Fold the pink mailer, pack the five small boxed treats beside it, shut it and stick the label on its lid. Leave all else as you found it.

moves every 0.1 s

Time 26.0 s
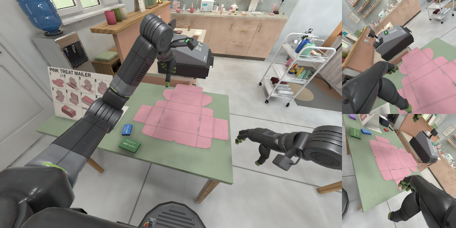C547 R572613307500600502459499591078t515500624i521593626m504594625r487594622l473594607e634566227 L500574376506600496478497403096t515512623i521394624m504394625r487393622l472396602e441579321 E512546

hold
hold
hold
hold
hold
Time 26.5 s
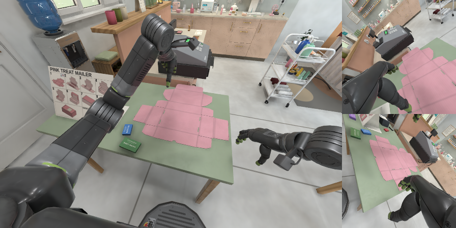C547 R573613307500600502459499591078t515500624i521593626m504594625r487594622l473594607e635566227 L501574377506600496478497403096t515512623i521394624m504394625r487393622l472396602e443579322 E512546

hold
hold
L498499499 E497502
E482509
E462519
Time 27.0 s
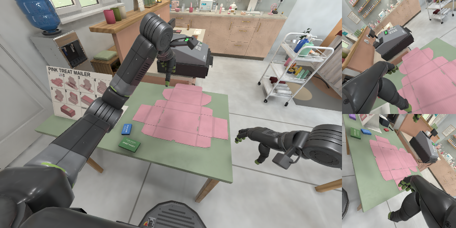C547 R572613308500600502458499591078t515500624i521593626m504594625r487594622l473594607e635565229 L498574377506600496479497402096t515512623i521394624m504394625r487393622l472396602e441579321 E511546

E451525
E459521
hold
hold
hold
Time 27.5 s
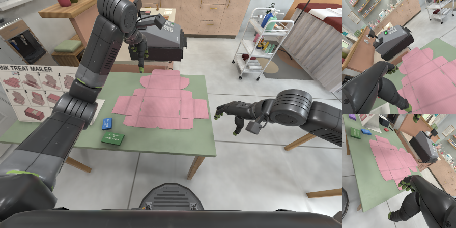C553 R556611322500600502442499581078t515500624i521593626m504594625r487594622l473594607e633564255 L472572375506600497497497400096t515512623i521394624m504394625r487393622l472396602e426577310 E500552

hold
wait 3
Rt499499500i499501500m500497499r500499500
Rt500496500i498505500m500481494r500489500l500496501
Rt500491499i496509499m501458475r501462486l503472502
Rt500490499i495510499m502457459r502449462l506449484
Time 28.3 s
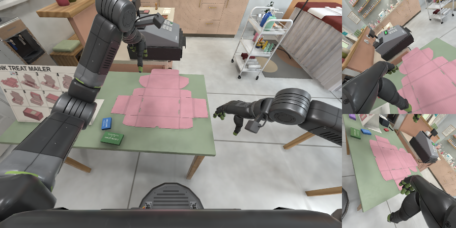C553 R556611322500600502442499581071t515494624i518600625m505561610r488566615l475575611e633564255 L471572375506600497498497400096t515512623i521394624m504394625r487393622l472396602e426577310 E500552

Rt500492499i496507499m501473458r503462450l505452460
Rm500491475r501486463l503476452
Rm501498490r501498482l500497470
Rm500499497l500502488
Rr500500498
